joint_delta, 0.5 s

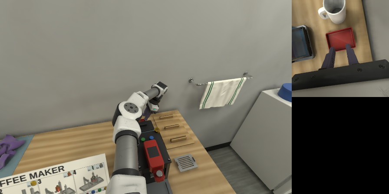R joints 0 94 112 47 89 95 44, 873 -164 86, -1 42 -91, 100 1 -1, 30. Torso joints 670. Base. Camera 256 -20 680, 80 -19 -57, -23 -97 0

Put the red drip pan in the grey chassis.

R499496502502504493497540 B500500500
